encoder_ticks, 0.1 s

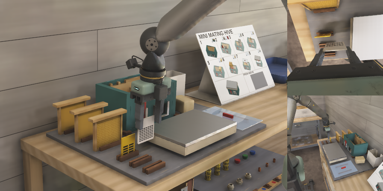R joints 53 24 -6 110 1 44 31, 294 -413 122, 0 -5 -100, -100 -1 0, 63. Torso joints 530. Base. Camera 1129 364 554, -69 -66 -30, -70 72 3
2650,2317,1983,3296,2058,2551,2400,63,530,0,0,2048

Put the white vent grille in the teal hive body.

2702,2297,1970,3285,2064,2582,2332,58,530,0,0,2048
